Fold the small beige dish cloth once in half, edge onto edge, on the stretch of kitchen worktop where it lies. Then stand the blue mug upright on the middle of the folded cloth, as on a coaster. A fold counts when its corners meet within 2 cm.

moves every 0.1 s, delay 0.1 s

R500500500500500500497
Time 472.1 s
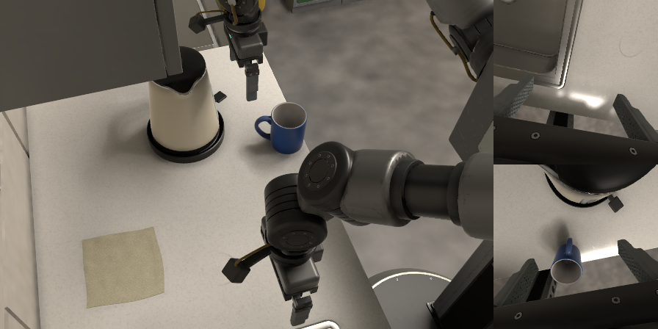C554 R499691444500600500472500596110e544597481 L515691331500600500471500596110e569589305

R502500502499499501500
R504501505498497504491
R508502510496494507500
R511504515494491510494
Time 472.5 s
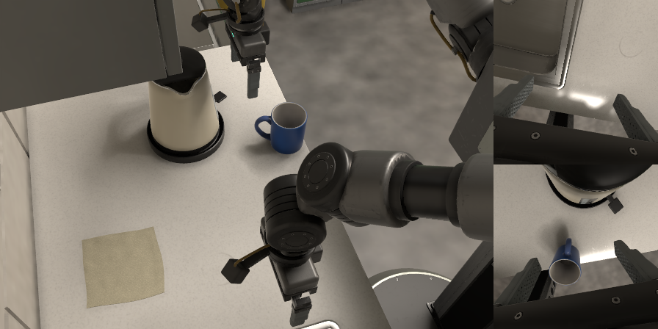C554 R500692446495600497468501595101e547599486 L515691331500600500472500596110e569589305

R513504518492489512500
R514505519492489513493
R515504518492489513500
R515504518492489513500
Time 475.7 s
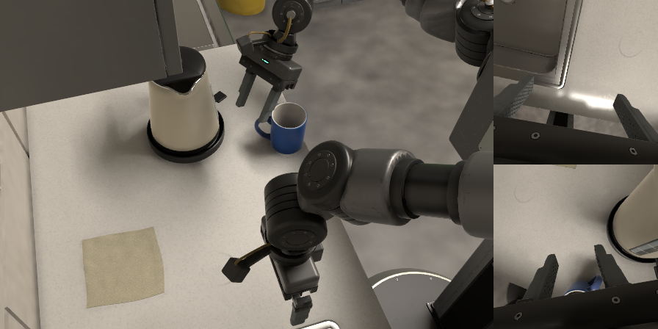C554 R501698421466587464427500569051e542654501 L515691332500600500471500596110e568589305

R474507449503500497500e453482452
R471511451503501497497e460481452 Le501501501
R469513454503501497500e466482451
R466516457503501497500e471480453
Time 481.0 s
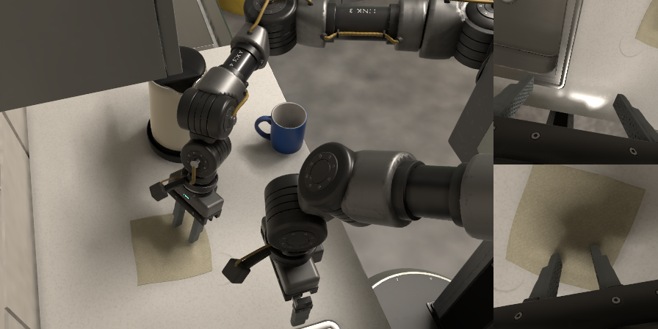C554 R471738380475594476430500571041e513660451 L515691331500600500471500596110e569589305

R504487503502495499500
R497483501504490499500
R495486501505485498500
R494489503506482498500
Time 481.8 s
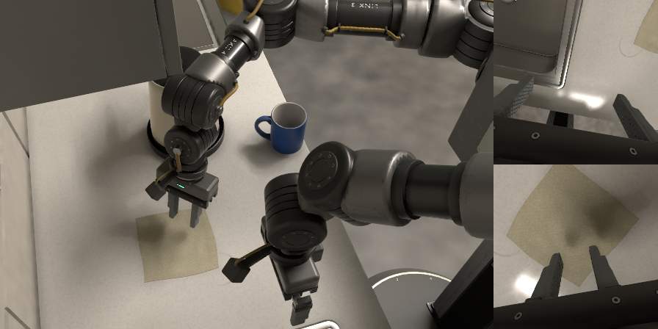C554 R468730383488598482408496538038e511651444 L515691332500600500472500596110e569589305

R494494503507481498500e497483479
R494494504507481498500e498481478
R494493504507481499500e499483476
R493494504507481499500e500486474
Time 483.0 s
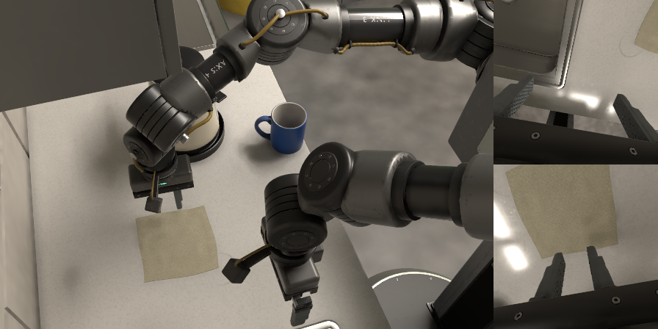C554 R462724387500600499403500477032e512639420 L515691331500600500471500596110e569589305

hold
hold
hold
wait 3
R500499501
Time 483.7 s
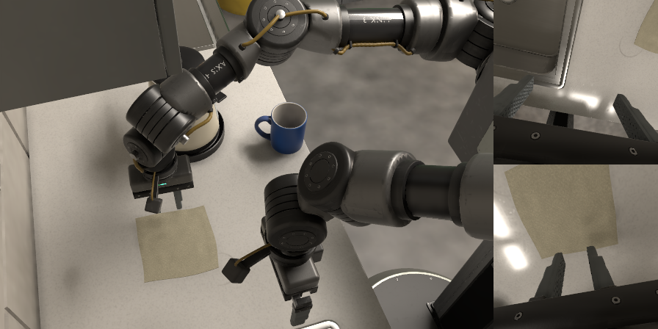C554 R462724387500600500403500477032e512639419 L515691331500600500472500596110e569589305

hold
hold
hold
R501508499
R501517498
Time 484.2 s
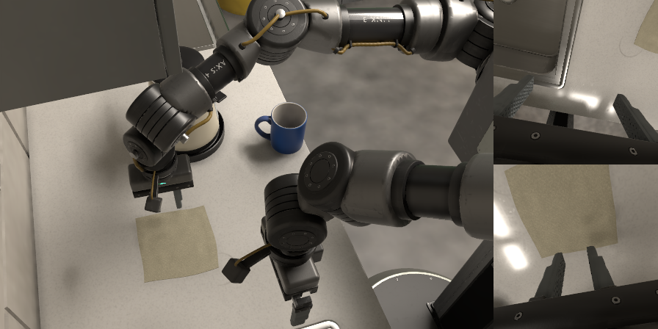C554 R462725387500600500403500477032e512640420 L515691331500600500471500596110e569589305

R501526497
R501528497500499500500
R501525498
R500519499
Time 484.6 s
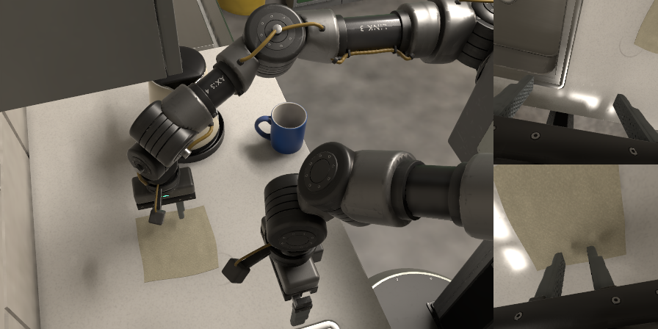C554 R462735386501600500403501477032e511647418 L515691331500600500471500596110e569589305

R500513499
R501510500
R500506500
hold
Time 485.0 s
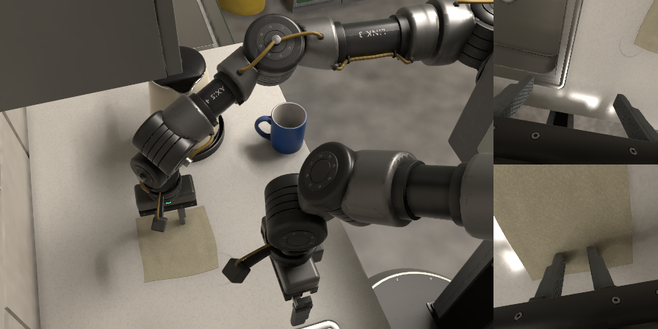C554 R462739386500600500403500477031e511649417 L516691331500600500472500596110e569589305

hold
hold
R500504501500500500490
R500503501500500500490
R500503502500500500490
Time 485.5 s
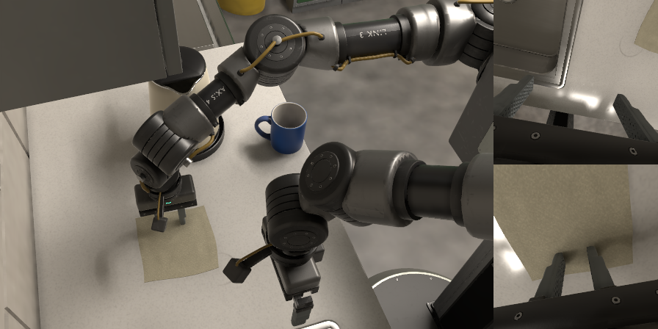C554 R462739386500600500403500477025e511649417 L516691331500600500472500596110e569589305

R499503502500500500490
R499503502500500500490
R499503502500500500494
R500503502500500500494
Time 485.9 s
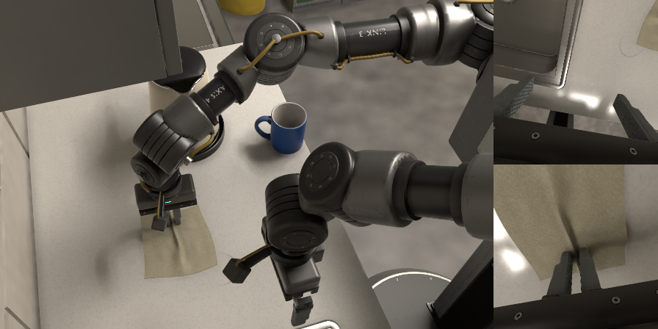C554 R462739386500600500403500476005e511649418 L516691331500600500471500596110e569589305

R500503502
hold
R499503503
R499500503
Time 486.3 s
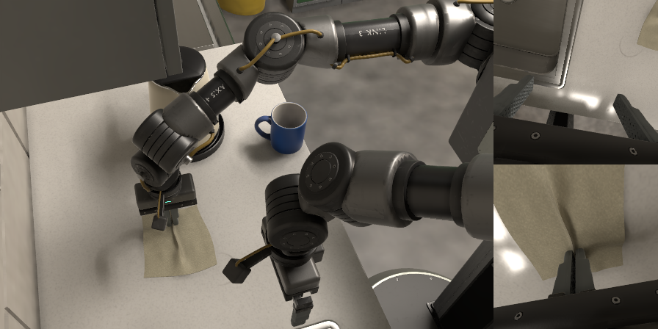C554 R462739386500600500403500476003e511649418 L515691331500600500471500596110e569589305

R500497502500500500519
R500496501
R500495500500500500526
R501494500
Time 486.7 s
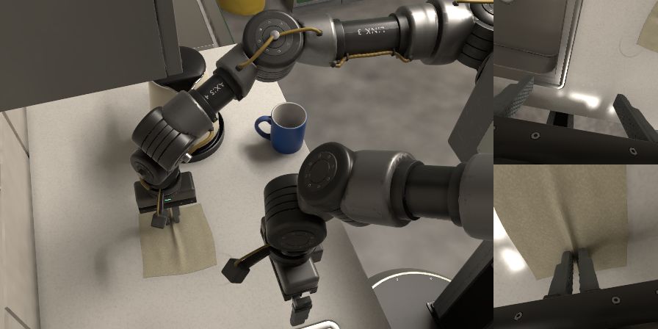C554 R462738387500600500403500476017e511648419 L515691331500600500472500596110e569589305

R501492499
R502490494
R503489488500501500504
R505490478
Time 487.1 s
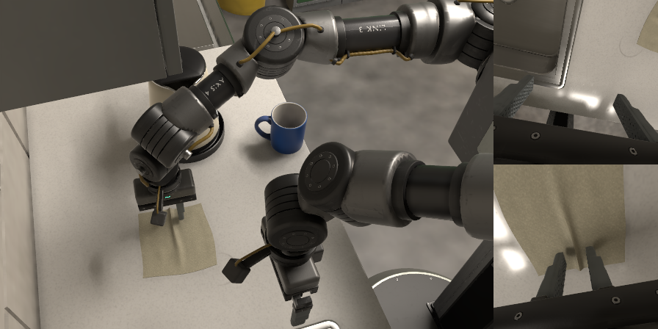C554 R462735386500600500403500476033e511646418 L515691331500600500471500596110e569589305

R507491470500500500500
R509494464
R509496463
R507498470
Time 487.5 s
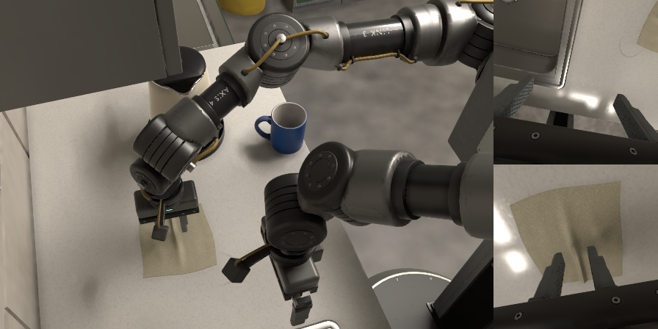C554 R465731374500600500403500477033e513646407 L515691331500600500471500596110e569589305

R505499479
R503500489
hold
hold
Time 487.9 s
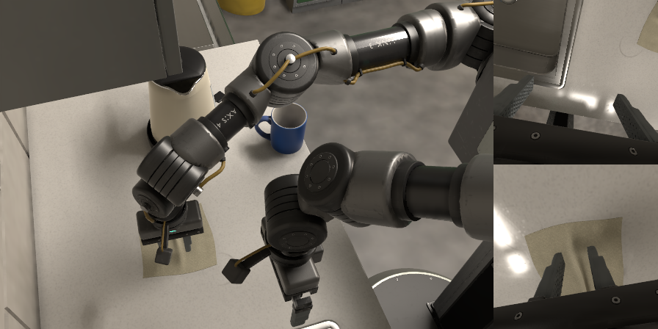C554 R467731366500600500403500477033e515646402 L515691331500600500472500596110e569589305

hold
hold
R500506498500501500500
R500512496
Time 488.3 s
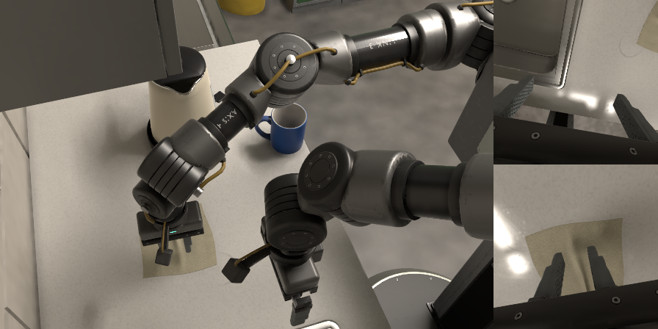C554 R467732366500600500403500477033e515647401 L515691331500600500472500596110e569589305

R501516495500501500500
R500515496500501500500
R500513497
R500511498500501500490
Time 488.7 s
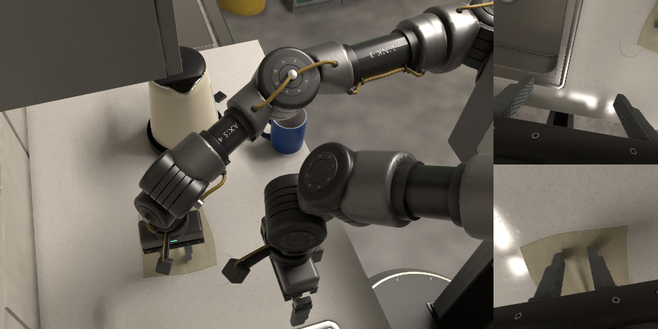C554 R467738364500600500402500478033e516652398 L515691331500600500471500596110e569589305

R501507499
R501503499500500500490
R501503499500499500490
R500503499500500500490
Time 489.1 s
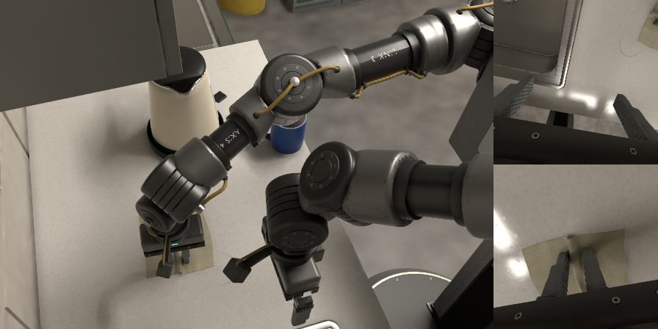C554 R467739364500600500402500479013e516652397 L516691331500600500472500596110e569589305

R500503499500500500494
R500503498500500500495
R501503498
R501503498
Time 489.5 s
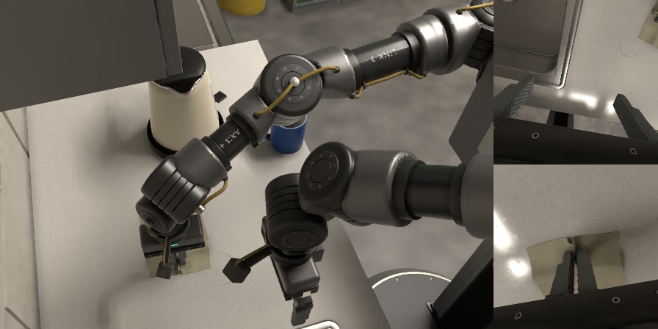C554 R467739363499600500402499479007e516652397 L515691331500600500472500596110e569589305

hold
R501503498
R501500498
R501498499500500499515
R500496499
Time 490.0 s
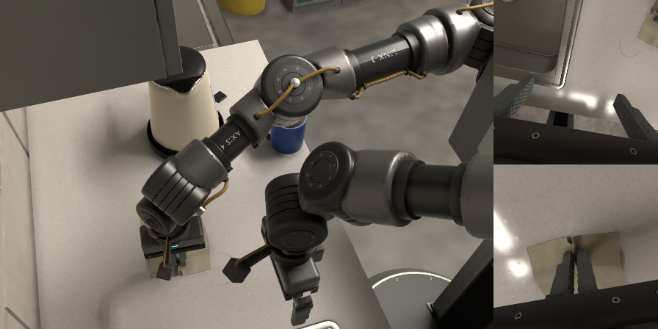C554 R467739363500600500402500479007e517652396 L515691331500600500471500596110e569589305

R500495500500500500521
R500493500
R500492501500500500511
R500490503
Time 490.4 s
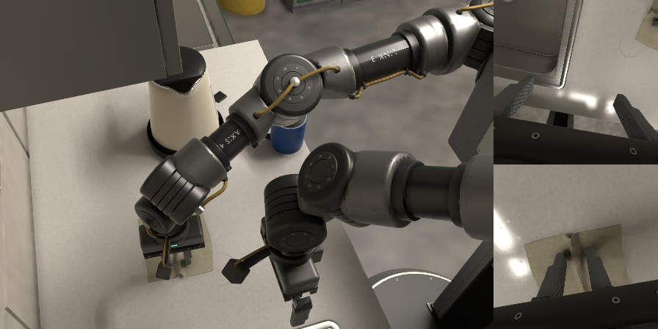C554 R467736363500600500402500479034e516651397 L515691331500600500471500596110e569589305

R499490508500500500505
R496489519
R494490528
R494493529
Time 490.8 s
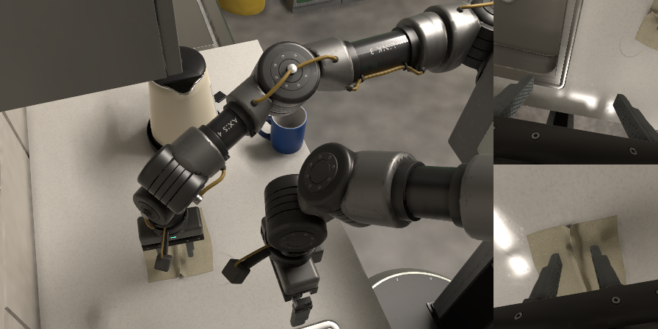C554 R466732368500600500402500479041e514647404 L515691331500600500472500596110e569589305

R496497523e495492522
R497499512
R499499504
hold
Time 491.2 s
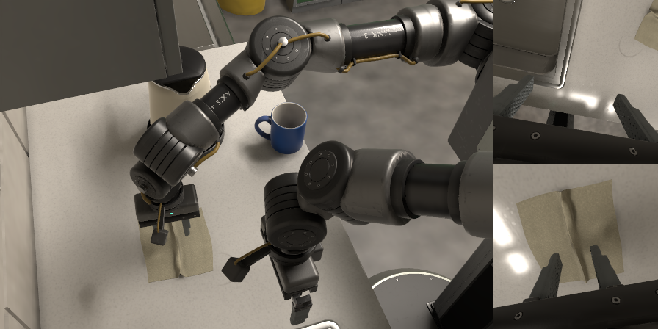C554 R464731375500600500402500479041e513645410 L515691332500600500472500596110e569589305

hold
hold
R500506498
R501513495500499500500
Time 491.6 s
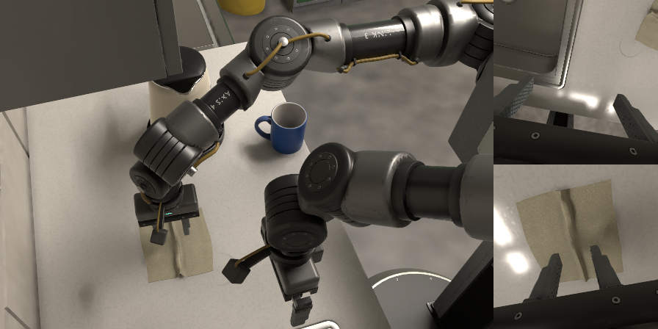C554 R464731375500600500402500479041e513645410 L515691331500600500471500596110e569589305

R501516494
R500515495
R500513497
R500511499500500500488
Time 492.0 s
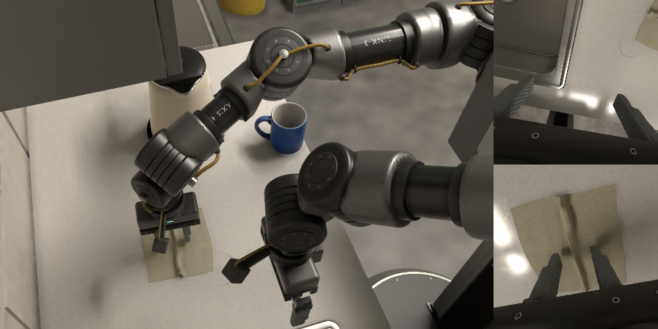C554 R465737373500600500402500478041e513650407 L515691331500600500471500596110e569589305

R500506501
R500503502500500500476
hold
R499503502500500500490
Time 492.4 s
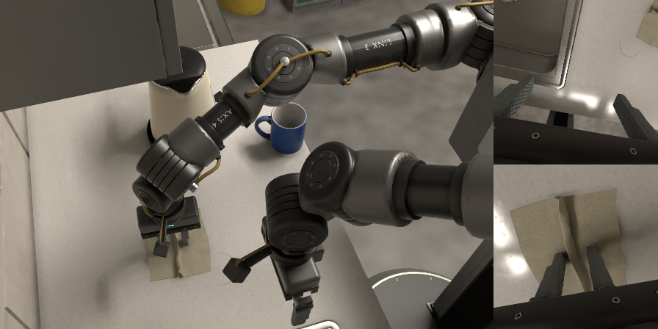C554 R465739373500600500402500478017e513651406 L516691331500600500472500596110e569589305

R500503502500500500492
R500503502500500500493
R500503502
R500503502500500500495
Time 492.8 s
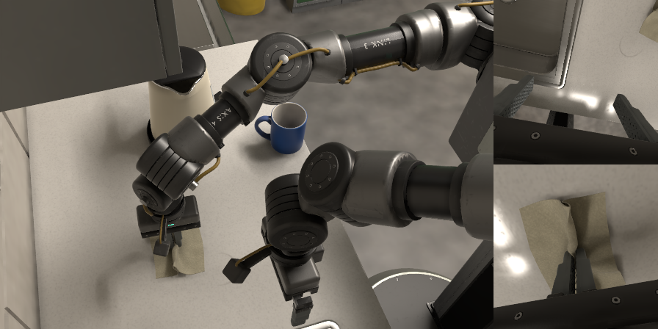C554 R464739374500600500402500478004e513650407 L515691331500600500471500596110e569589305

R500503503
R500503503
R500501503500500502500
R500498502499500505500
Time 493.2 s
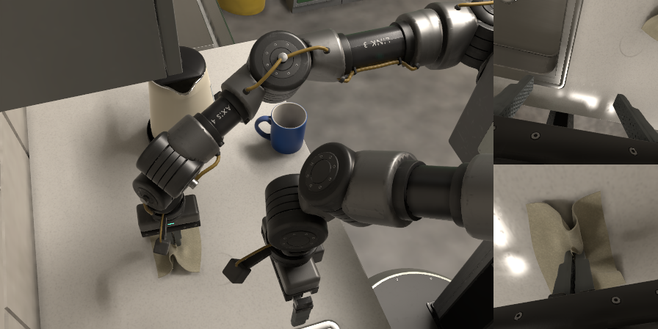C554 R464739374499600499402499478002e513650409 L515691331500600500471500596110e569589305

R501493502498500510500
R501487501497500514500
R501483500496500515500
R502484500496500515500
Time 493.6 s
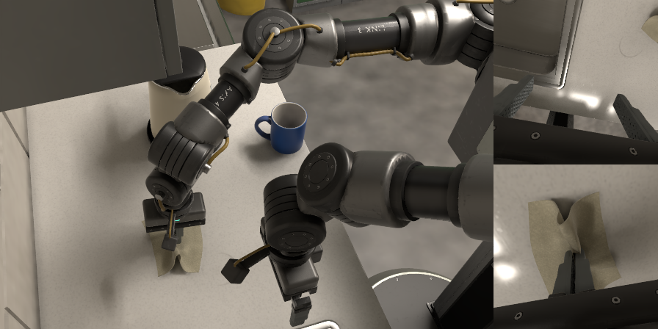C554 R464735375484599497404484478002e511646424 L515691332500600500472500596110e569589305

R502487500497500512500
R501491499498500508500
R500496499499500504500
R500499500
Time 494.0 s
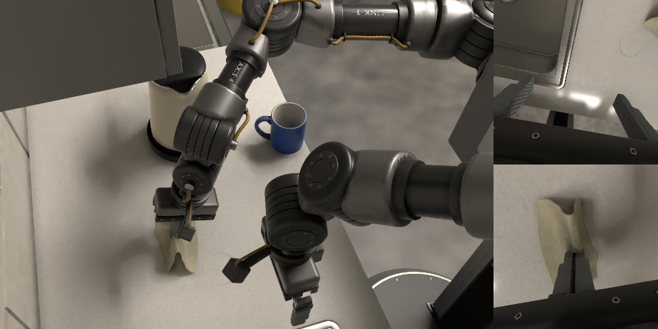C554 R465731375470595493407469479002e511643431 L515691331500600500471500596110e569589305

hold
hold
hold
R500495500499500503500
R500489500498500507500
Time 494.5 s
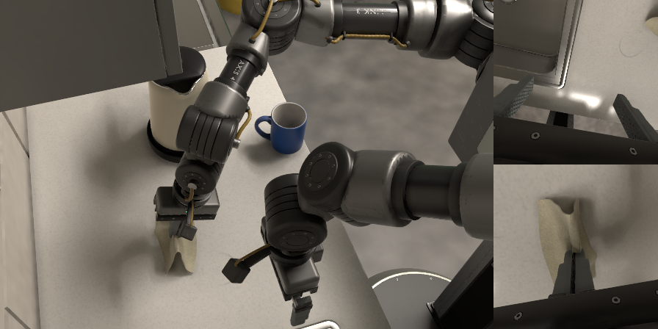C554 R465730375468595493408468479002e511643432 L515691331500600500471500596110e569589305

R501483500498500510500
R504482501498500511500
R509489502498500509500
R515498504499500505500
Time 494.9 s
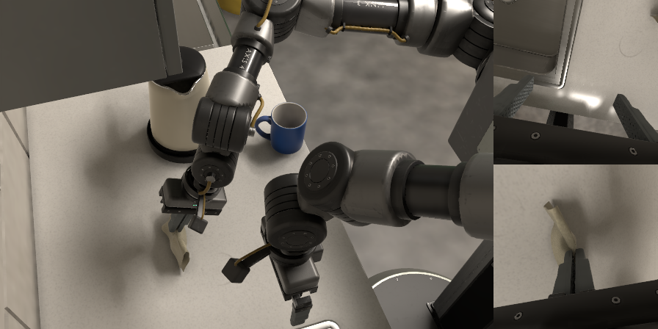C554 R467724375456589490413455480002e511640437 L515691331500600500472500596110e569589305

R518506504499500502500e501498508
R519510504e500501504
R518513504
R518516504
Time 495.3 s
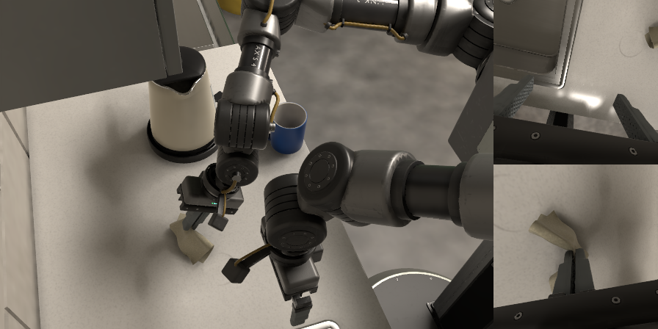C554 R474728377454588489414453481002e511641440 L515691331500600500471500596110e569589305

R518517504
R519517504
R520514504
R522510505
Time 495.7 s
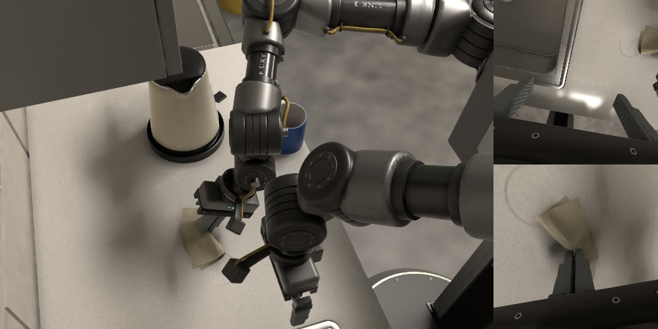C554 R481734379454588489414453481002e511645441 L515691331500600500471500596110e569589305

R525505506
R528502507
R529501507
R528501507e499496495
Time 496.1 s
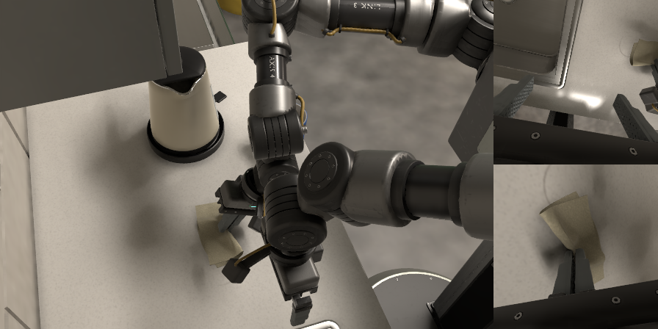C554 R492736381454588489414453481002e511646442 L515691331500600500472500596110e569589305

R526501506
R522500504
R514500502
R505500501
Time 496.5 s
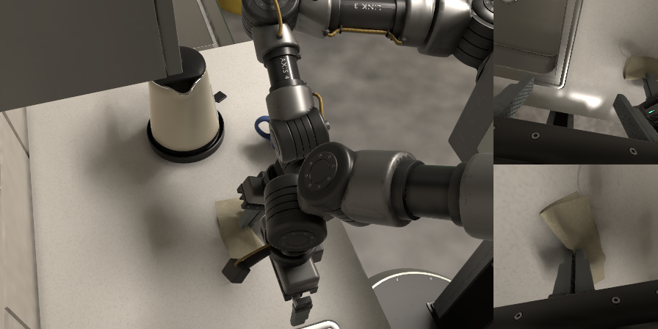C554 R501736383454588489414453481002e511645440 L515691331500600500471500596110e569589305

hold
hold
R500499500500500500520
R501497500500500500524
R501496500
